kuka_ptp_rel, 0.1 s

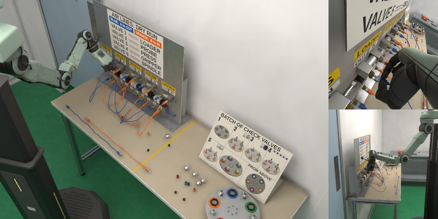R joints 2 35 73 -37 -109 105, 694 -146 188, 21 -2 -98, -43 -90 -7, 0, tips 24 43 128, 26 68 131, 8 54 75, -13 52 67. Torso joints 791. Base. Camera -844 -903 1464, 69 18 -70, 25 -97 0

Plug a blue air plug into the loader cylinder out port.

PTP_REL {A1 0.12, A2 0.20, A3 -0.39, A4 0.16, A5 0.40, A6 0.19}
SET_index({index_x 0.5, index_y -1.3, index_z -0.8})
